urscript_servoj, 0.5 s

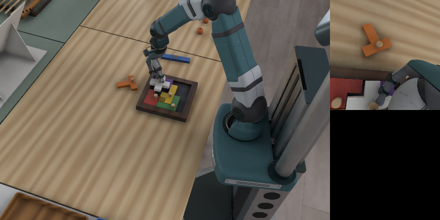R joints 43 29 111 39 4, 384 -283 74, -39 43 -81, 55 -60 -58, 9, tips 21 16 126, 20 40 114, 5 40 64. Torso joints 575. Base. Camera 297 764 1151, 3 -63 -78, -99 -10 4
servoj([0.7586, 0.5105, 1.9296, 0.6738, 0.0718])
rq_move(230)
set_thumb([0.021, 0.016, 0.126])
set_index([0.020, 0.040, 0.114])
set_middle([0.005, 0.040, 0.064])
set_torso([0.575])
set_base([0.000, 0.000, 0.0000])

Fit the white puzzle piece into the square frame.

servoj([0.7593, 0.4965, 1.9658, 0.6200, 0.0882])
rq_move(255)
set_thumb([0.022, 0.025, 0.125])
set_index([0.018, 0.035, 0.110])
set_base([0.000, 0.000, 0.0001])
